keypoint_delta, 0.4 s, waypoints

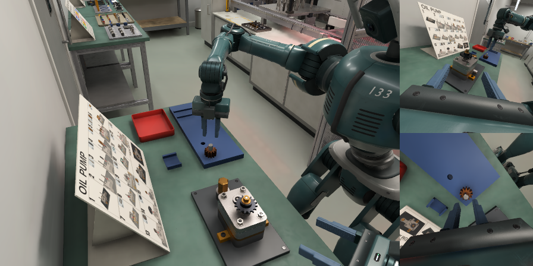R 26 516 738, -1 100 -1, 98 1 -19, 29. L 222 494 333, -75 13 65, 66 1 75, 75. Base. Camera 631, -1 57 82, 100 2 0

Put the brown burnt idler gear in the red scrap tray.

R499555501504500498496500503 L500500500 B500500500
